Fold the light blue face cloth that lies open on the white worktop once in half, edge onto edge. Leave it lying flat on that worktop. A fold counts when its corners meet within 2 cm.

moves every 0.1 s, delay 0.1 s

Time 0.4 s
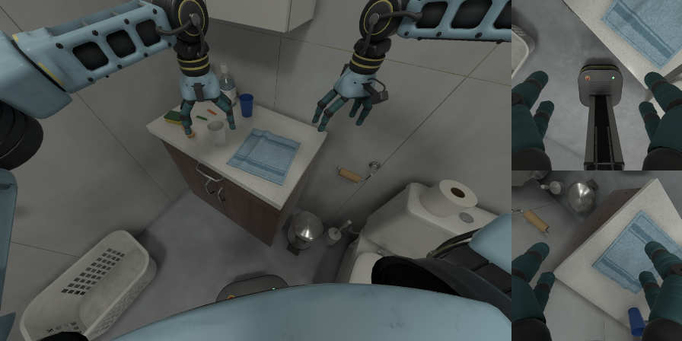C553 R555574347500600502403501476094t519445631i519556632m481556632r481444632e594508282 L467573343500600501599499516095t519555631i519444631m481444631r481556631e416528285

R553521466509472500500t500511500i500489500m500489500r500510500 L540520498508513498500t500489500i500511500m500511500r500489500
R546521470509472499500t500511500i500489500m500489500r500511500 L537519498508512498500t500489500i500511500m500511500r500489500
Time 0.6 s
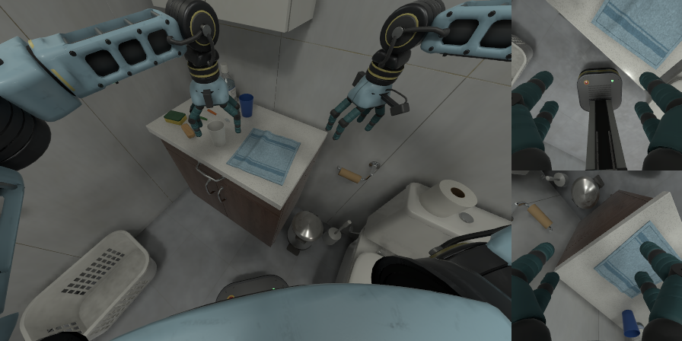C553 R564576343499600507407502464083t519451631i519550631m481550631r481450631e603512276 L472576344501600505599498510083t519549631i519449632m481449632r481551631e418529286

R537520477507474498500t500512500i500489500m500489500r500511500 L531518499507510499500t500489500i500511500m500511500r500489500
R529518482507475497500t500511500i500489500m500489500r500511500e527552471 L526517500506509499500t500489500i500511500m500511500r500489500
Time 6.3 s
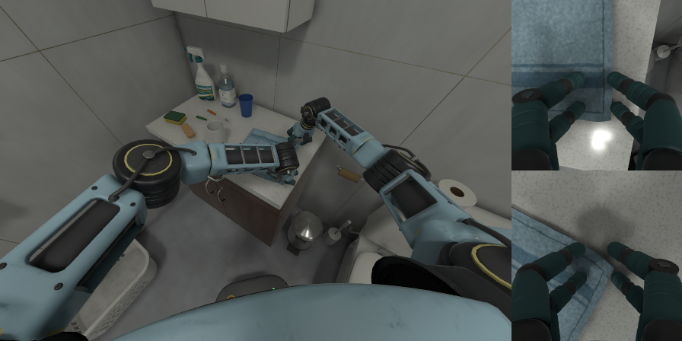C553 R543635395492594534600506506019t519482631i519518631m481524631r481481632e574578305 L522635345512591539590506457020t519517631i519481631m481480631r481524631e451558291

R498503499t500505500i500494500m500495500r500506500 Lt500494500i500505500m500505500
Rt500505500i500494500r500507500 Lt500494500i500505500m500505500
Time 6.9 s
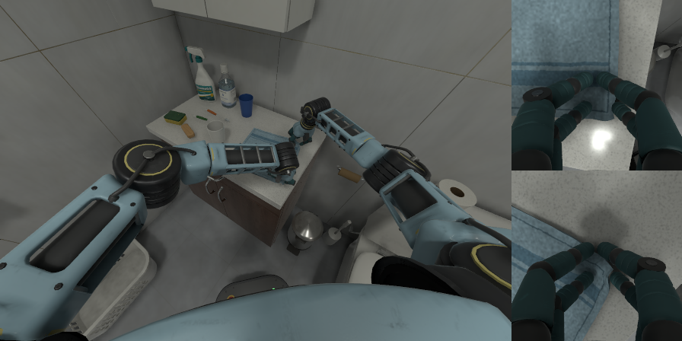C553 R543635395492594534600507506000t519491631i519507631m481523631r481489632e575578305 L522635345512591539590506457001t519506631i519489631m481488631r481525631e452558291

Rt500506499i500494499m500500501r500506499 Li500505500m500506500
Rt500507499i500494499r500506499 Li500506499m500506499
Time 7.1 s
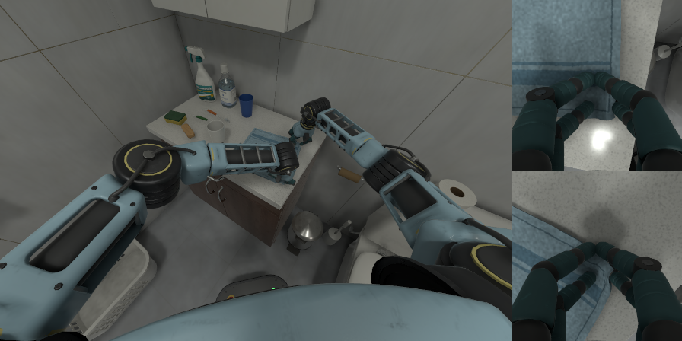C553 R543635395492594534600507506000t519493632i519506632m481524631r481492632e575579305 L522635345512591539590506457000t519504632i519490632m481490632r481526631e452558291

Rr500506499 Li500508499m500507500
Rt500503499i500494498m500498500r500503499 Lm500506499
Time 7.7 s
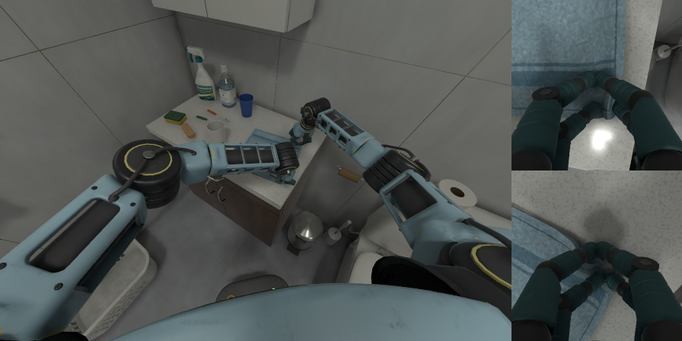C553 R543636395492594533600507505000t519495632i519505633m481515629r481503628e575579305 L522635345512591539590506457000t519504633i519492633m481499631r481525631e452558291

Rt500523486 Lt500475484i500535475m500525481r500470486
hold
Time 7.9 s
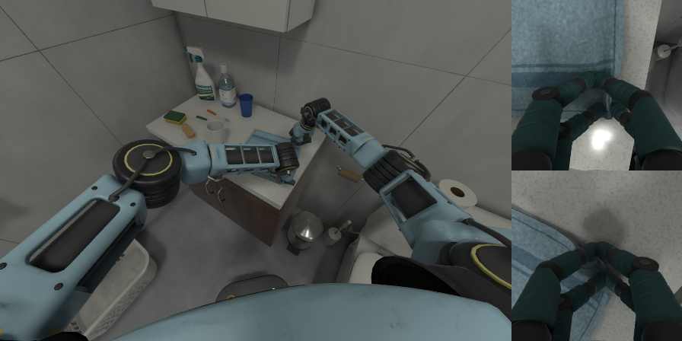C553 R543636394492594533600507505000t519496631i519505633m481515629r481504627e575579304 L522636345512591539590506457000t519502632i519493633m481503628r481520629e452558290

Lt500477485
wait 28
R500494499500501500500t500519489i500468478m500477489r500518487
R500487499500504500500t500503495i500487490m500490496r500500497
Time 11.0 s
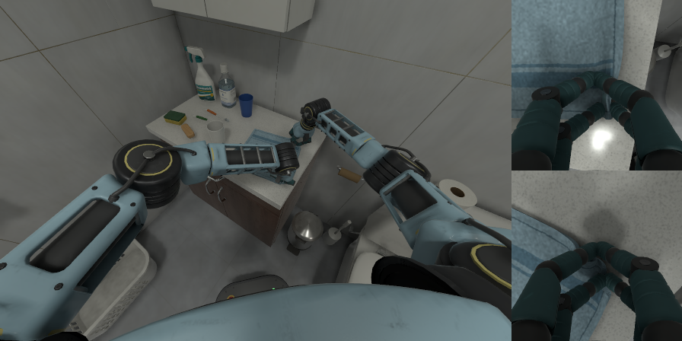C553 R543636394492594534600507505000t519496631i519505633m481515629r481504627e575579304 L522636345512591539590507457000t519502632i519493633m481503628r481520629e452558290

R503480499500509500500t500485499i500511497m500506501r500478503
R505478498500515500500t500480500i500521499m500512502r500472504
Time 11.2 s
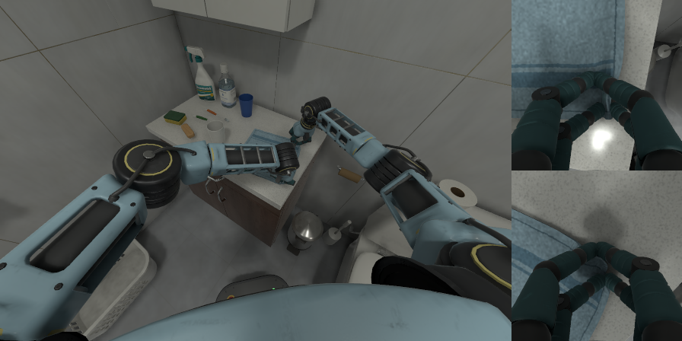C553 R543634394492594534600507503000t519494630i519505632m481514629r481502627e575578304 L522636345512591539590507457000t519502632i519493633m481503628r481520629e452558290

R506481498500518500500r500475504
R506485497500520500500t500490501
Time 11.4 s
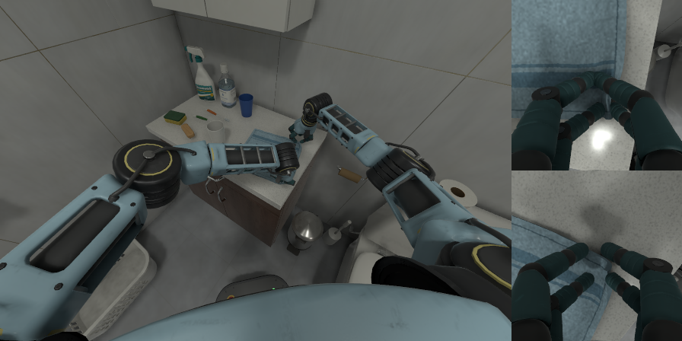C553 R544631394495594534600507495019t519481631i519516631m481520630r481485630e576577304 L522636345512591539590507457000t519502632i519493633m481503628r481520629e452558290

R507489497500521500500i500506500
R507492497501521500500t500498500r500497500
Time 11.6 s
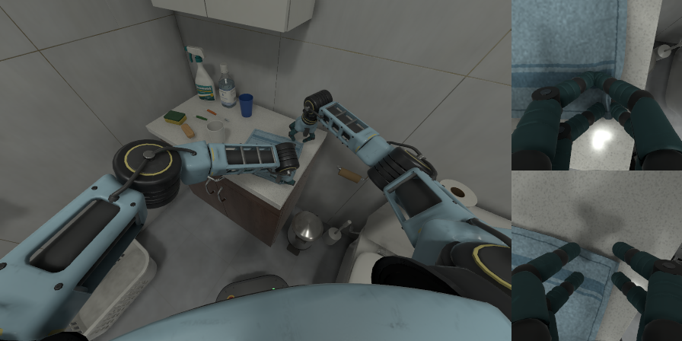C553 R545629394498594534599507485033t519475631i519525631m481525631r481476631e576577304 L522636345512591539590507457000t519502632i519493633m481503628r481520629e452558290

R505495498501515499500
hold
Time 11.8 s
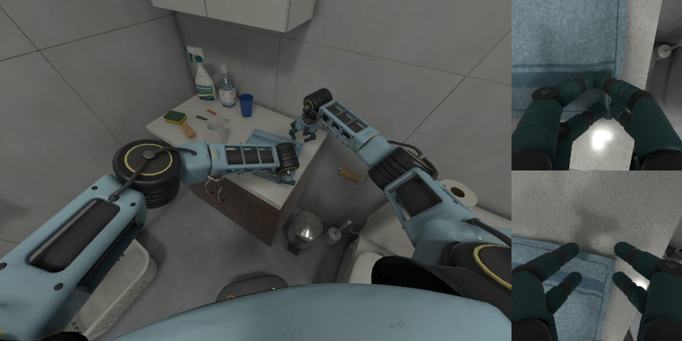C553 R547628394502594535596507474035t519474631i519526631m481526631r481475631e577577304 L522636345512591539590507457000t519502632i519493633m481503628r481520629e452558290

hold
R499499499500501500500
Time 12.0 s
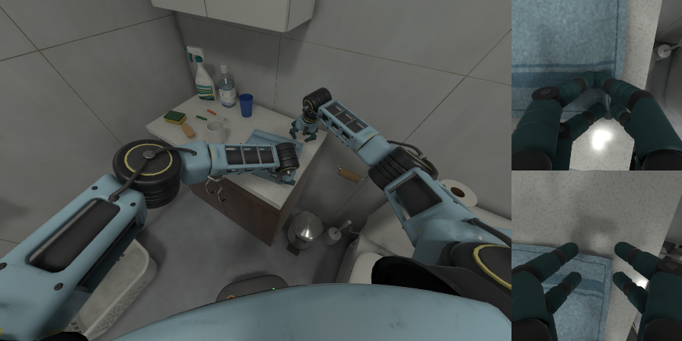C553 R547627394504594535595507470035t519474631i519526631m481526631r481474631e577576304 L522636345512591539590507457000t519502632i519493633m481503628r481520629e452558290

hold
hold
R502511497
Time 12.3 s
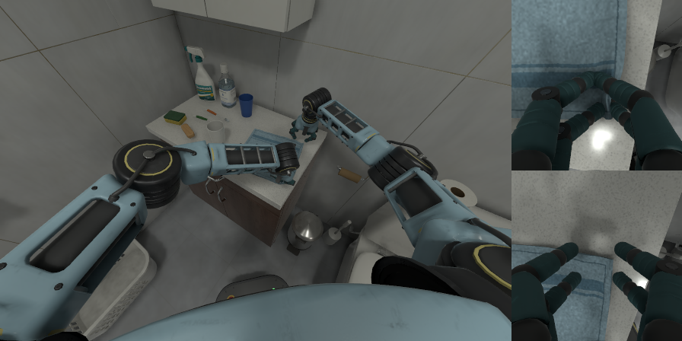C553 R547627394504594535595507469036t519474631i519526631m481526631r481474631e577576304 L522636345512591539590507457000t519502632i519493633m481503628r481520629e452558290

R505521497
R506527497
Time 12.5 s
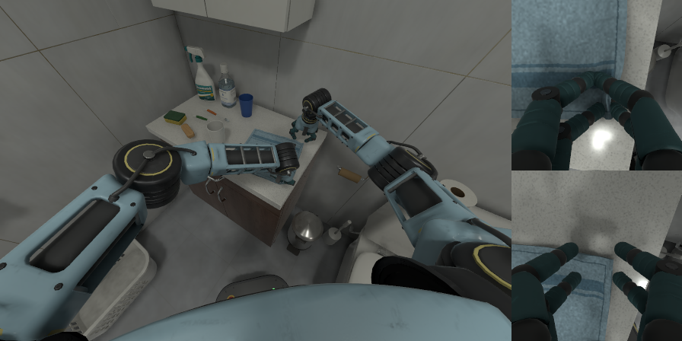C553 R548629393504594535595507469036t519474631i519526631m481526631r481474631e577577304 L522636345512591539590507457000t519502632i519493633m481503628r481520629e452558290

R503525498500499500500
R501517498
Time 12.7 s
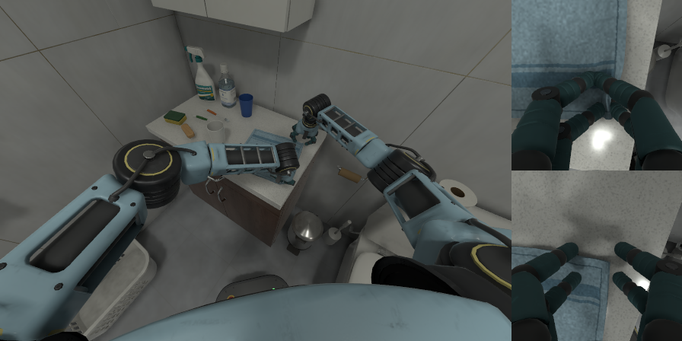C553 R549633393504594535595507469036t519474631i519526631m481526631r481474631e577578304 L522636345512591539590507457000t519502632i519493633m481503628r481520629e452558290

hold
hold
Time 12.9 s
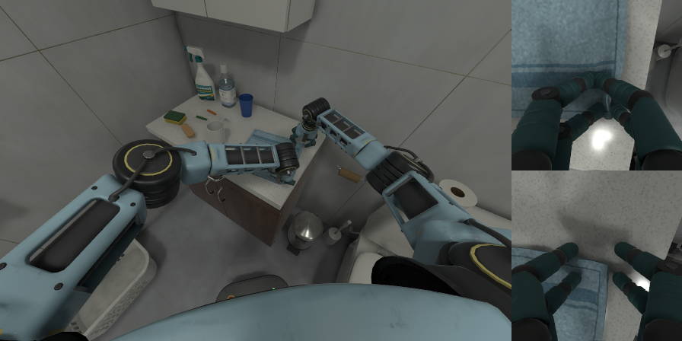C553 R549636393504594535595507470036t519474631i519526631m481526630r481474631e576579303 L522636345512591539590507457000t519502632i519493633m481503628r481520629e452558290

Rm500501501
hold
Rm500502502
Rt500505500i500495500m500498502r500505500
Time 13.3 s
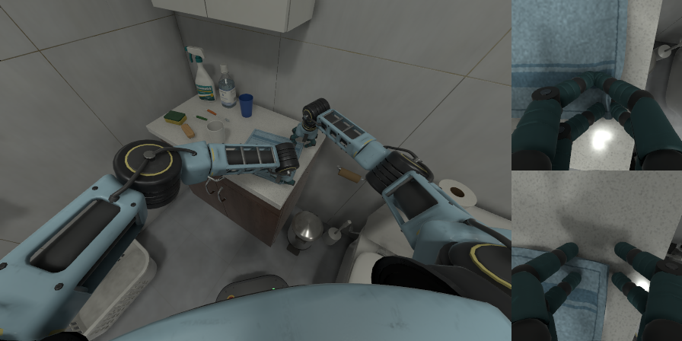C553 R549636393504594535595507470036t519474631i519526631m481525630r481474631e576579304 L522636345512591539590507457000t519502632i519493633m481503628r481520629e452558291

Rm500497501
R498503499i500495500m500497501r500505500
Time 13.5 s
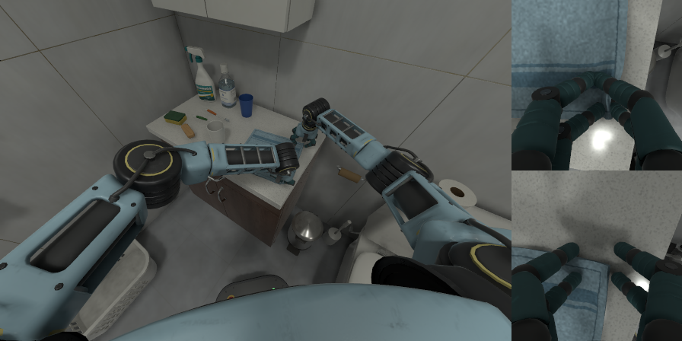C553 R549636393505594535595506470031t519476631i519524631m481524631r481476631e576579304 L522636345512591539590507457000t519502632i519493633m481503628r481520629e452558291

Rt500505500i500495500m500496500r500505500
Ri500495500r500506500
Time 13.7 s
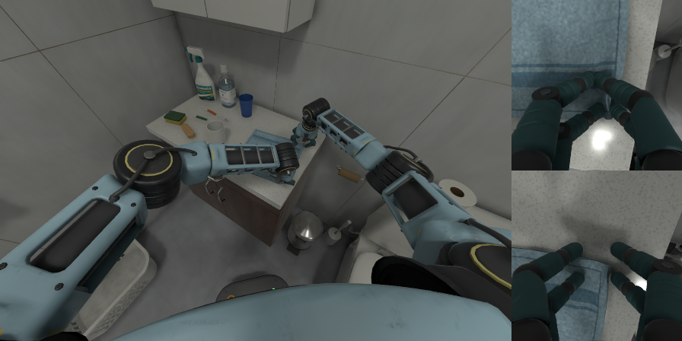C553 R549636393505594534595506470026t519479631i519521631m481524631r481478631e576579304 L522636345512591539590507457000t519502632i519493633m481503628r481520629e452558291

Rt500505500i500495500
Rt500505500i500495500r500506500
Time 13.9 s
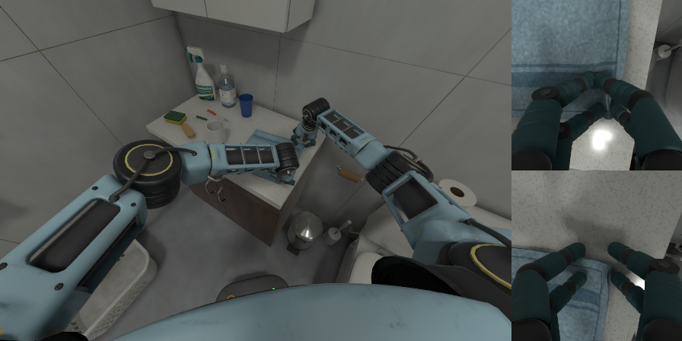C553 R549636393505594534595506470020t519482631i519518631m481524631r481481631e576579304 L522636345512591539590507457000t519502632i519493633m481503628r481520629e452558291

Rt500505500i500495500r500506500
Rt500505500i500495500r500506500
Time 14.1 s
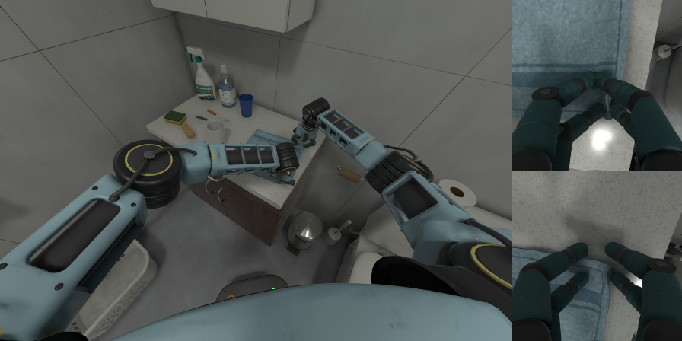C553 R549636393505594534595506470014t519485631i519515631m481524631r481484632e576579304 L522636345512591539590507457000t519502632i519493633m481503628r481520629e452558291

Rt500505500i500495500m500501500r500506499
Rt500505500i500495500r500506499
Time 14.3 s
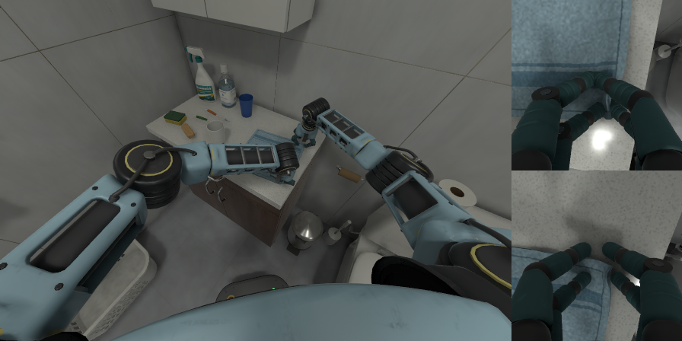C553 R549636393505594534595506470008t519488631i519513631m481524631r481486632e576579304 L522636345512591539590507457000t519502632i519493633m481503628r481520629e452558291

Rt500505500i500495500r500506499
Rt500505500i500495500m500501501r500505500
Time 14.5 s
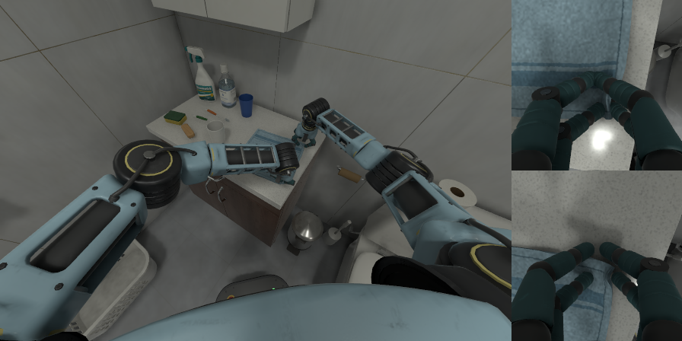C553 R549636393505594534595506470003t519491631i519510631m481525630r481489631e576579304 L522636345512591539590507457000t519502632i519493633m481503628r481520629e452558291

Rt500505500i500495500m500501501r500505500
Rt500505500i500494500r500505500
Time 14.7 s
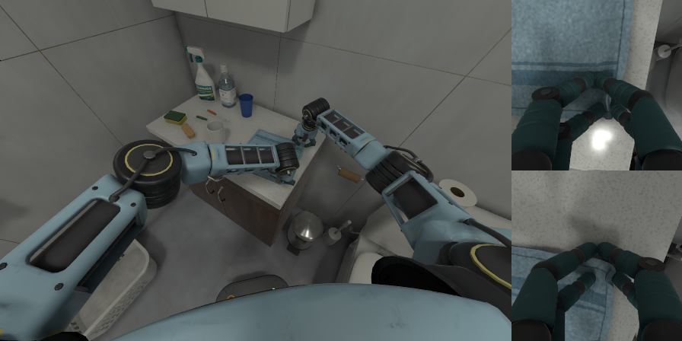C553 R549636393504594534595506470000t519494631i519508632m481525630r481492631e576579304 L522636345512591539590507457000t519502632i519493633m481503628r481520629e452558291

Rt500506500i500493500r500505500
Ri500493499r500506500
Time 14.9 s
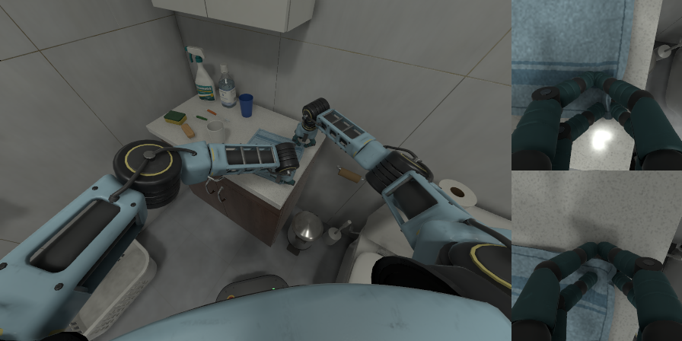C553 R549636393504594535595507470000t519495632i519507633m481525630r481494631e576579304 L522636345512591539590507457000t519502632i519493633m481503628r481520629e452558291

Rr500506500
Rt500509495i500486493m500491498r500509495
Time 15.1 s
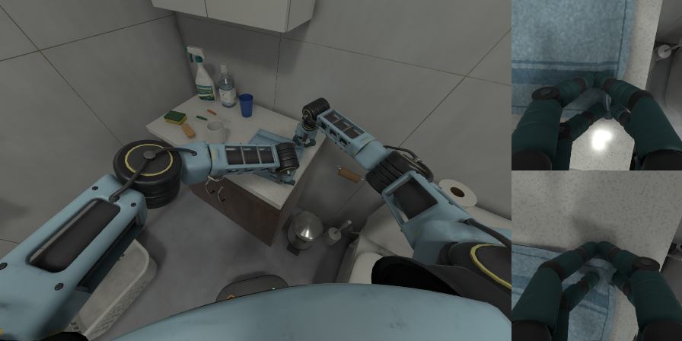C553 R549636393504594535595507470000t519495633i519507634m481525631r481496632e576579304 L522636345512591539590507457000t519502632i519493633m481503628r481520629e452558291

Rt500517491i500474486m500479494r500519489
Rt500524485i500464476m500468487r500527480
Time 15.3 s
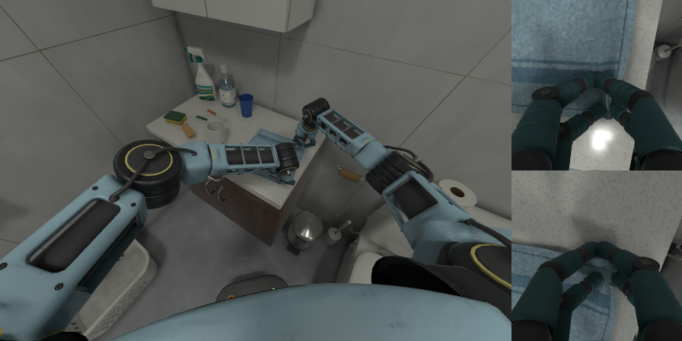C553 R549636393504594534595507470000t519496632i519507633m481523630r481500630e576579304 L522636345512591539590507457000t519502632i519493633m481503628r481520629e452558291

Rt500525484i500462473m500469486r500525480
hold
Rt500524485r500525481
R499501499 L499500499
R500496499 L501496498
R502490498 L504490496
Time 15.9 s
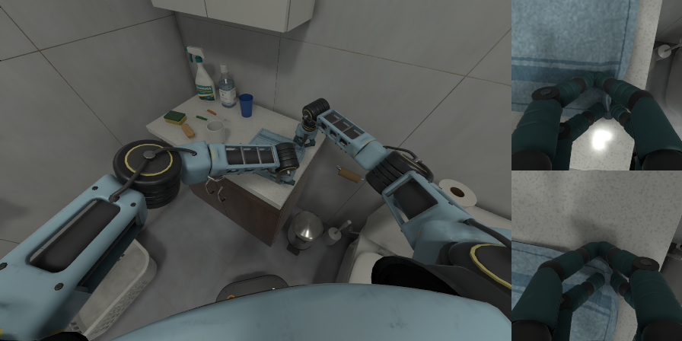C553 R549636393504594534595507470000t519497632i519506633m481520629r481502629e576579304 L522636345512591539590507457000t519502632i519493633m481503628r481520629e452558291

R506483496 L509482494
R509475494 L513476492
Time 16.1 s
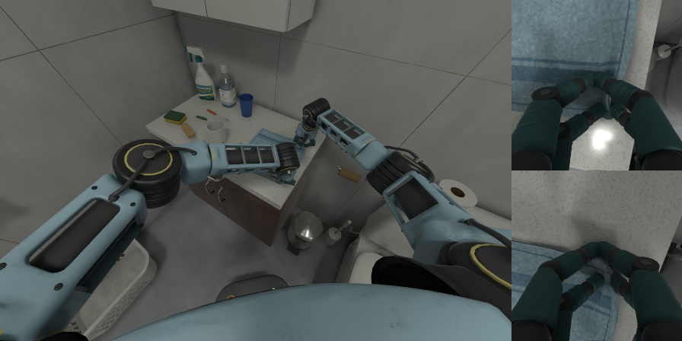C553 R549635393504594534595507470000t519497632i519506633m481520629r481502629e577579303 L523635344512591539590507457000t519502632i519493633m481503628r481520629e452558290

R513470491 L518470489
R513466492501499500500e514493496 L518467489
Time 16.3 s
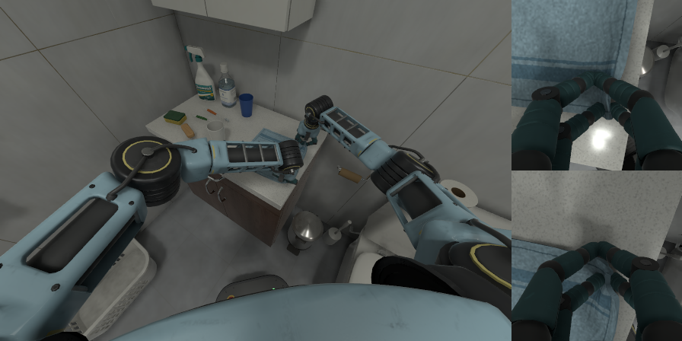C553 R551632392504594535595507470000t519497632i519506633m481520629r481502629e579578302 L525631343512591539590507457000t519502632i519493633m481503628r481520629e453556290

R503464496503495500500 L509464494
R491463502506491500500 L495465500499500499500
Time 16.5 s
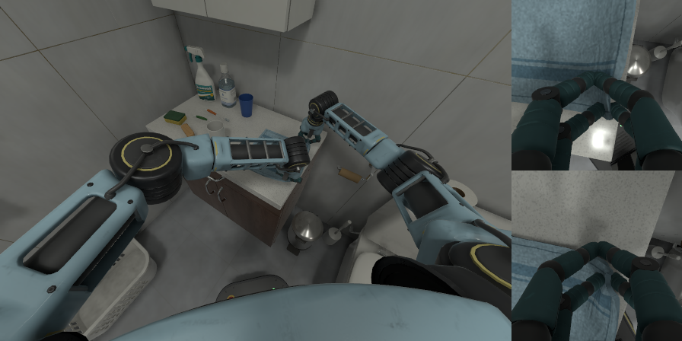C553 R553627391504594535595507470000t519497632i519506633m481520629r481502629e582577302 L527627342512591539590507457000t519502632i519493633m481503628r481520629e454553290

R478469508509486500500 L481470507498500499500
R470475511511484499500 L471478511497500499500
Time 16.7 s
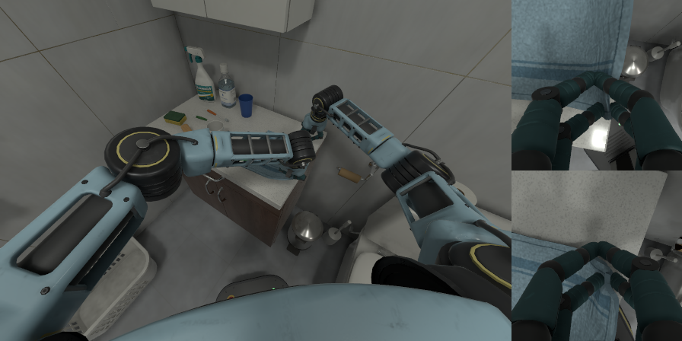C553 R552622391502593537596508474000t519497632i519506633m481520629r481502629e583576301 L528621342512591539590507457000t519502632i519493633m481503628r481520629e453551290

R465483513512483499500 L465484514497500499500
R466488513512484499500 L465490514497500499500
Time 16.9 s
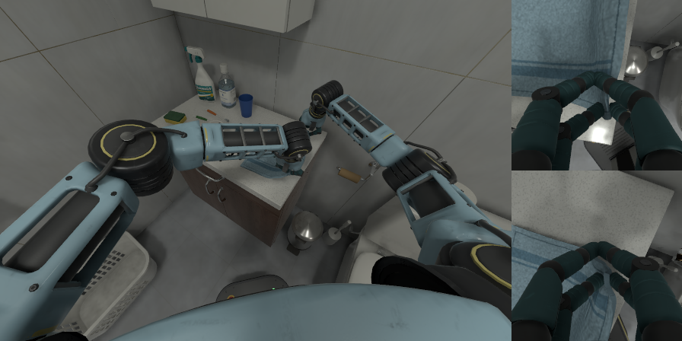C553 R548618393499591542598509482000t519497632i519506633m481520629r481502629e583575302 L524617343513592538590506457000t519502632i519493633m481503628r481520629e449549291

R475493510509489499500 L474494510
R485496505 L485497505
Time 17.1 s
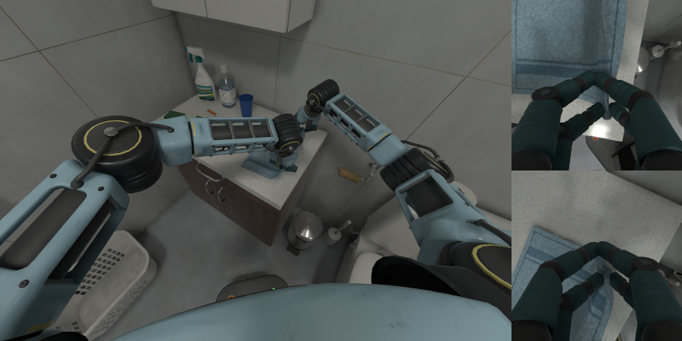C553 R543615395496588548599509491000t519497632i519506633m481519629r481502629e582575302 L519616346513592536590505456000t519502632i519493633m481503628r481520629e445548292

hold
R498499499501499500500
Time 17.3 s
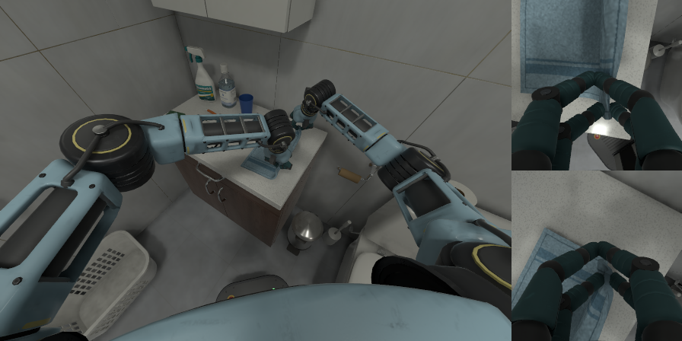C553 R540615397494586551600509497000t519497632i519506633m481519629r481502629e581576302 L516615347513592536590504456000t519502632i519493633m481503628r481520629e443547292

hold
hold
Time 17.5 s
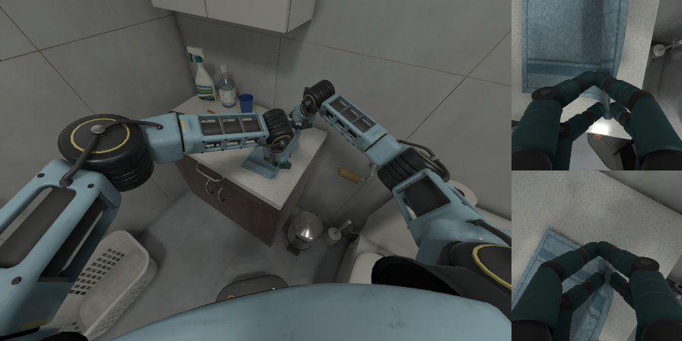C553 R539615397494586551600509497000t519497632i519506633m481519629r481502629e581576303 L516615347513593535590504456000t519502632i519493633m481503628r481520629e442547292

R492505507503499499500 L488505507499501500500
R484511515506498498500 L477511517499502500500
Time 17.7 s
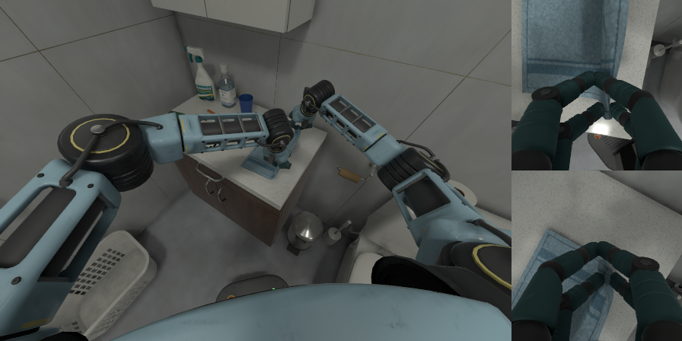C553 R539615397494586551600509497000t519497632i519506633m481519629r481502629e581576303 L515615347513593535590504456000t519502632i519493633m481503628r481520629e442547292

R474518523509497497500 L465519525498503499500
R468523527511496496500 L459525529498504499500
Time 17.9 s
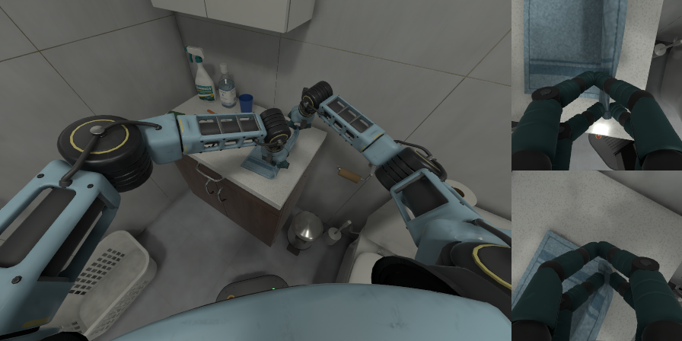C553 R538616399494585553600508498000t519497632i519506633m481519629r481502629e579576303 L513616349513593535590504456000t519502632i519493633m481503628r481520629e441548292

R465525525512494496500 L457528526497503499500
R466526522512494496500 L459528522498503499500
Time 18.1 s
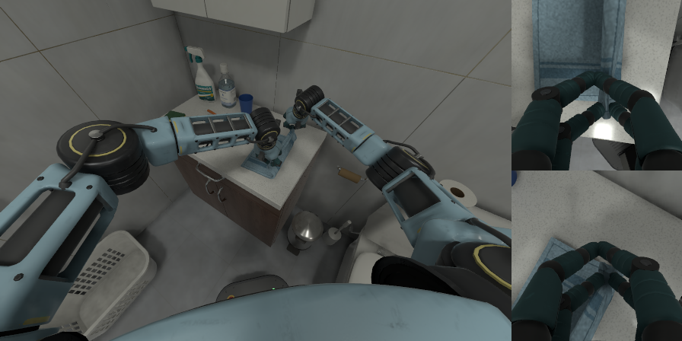C553 R533619403494582557600507500000t519497632i519506633m481519629r481502629e574577305 L507620354515593533589503454000t519502632i519493633m481503628r481520629e438551292

R468524516511493497500 L464526516498502499500
R472522512509494497500 L469523512
